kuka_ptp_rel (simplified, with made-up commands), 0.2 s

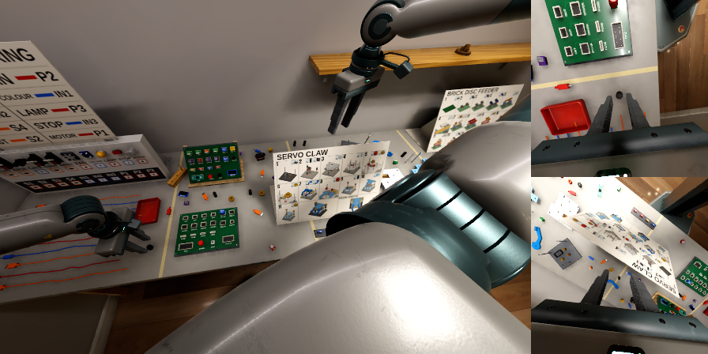R joints 8 116 -12 127 110 -72 30, 376 -494 333, 0 0 -100, 0 100 0, 50. L joints 91 41 -124 117 -107 60 -35, 496 225 48, 0 0 -100, -91 42 0, 33. Torso joints 782. Base. Head -33 54. Camera 115 -42 698, 49 -32 -81, -55 -84 0

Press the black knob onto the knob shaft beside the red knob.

R: PTP_REL {A1 0.10, A2 -0.02, A3 -0.12, A4 -0.01, A5 -0.02, A6 0.01, A7 -0.05}
L: PTP_REL {A1 -2.33, A2 -0.34, A3 0.45, A4 -1.42, A5 -1.61, A6 -0.44, A7 -0.02}
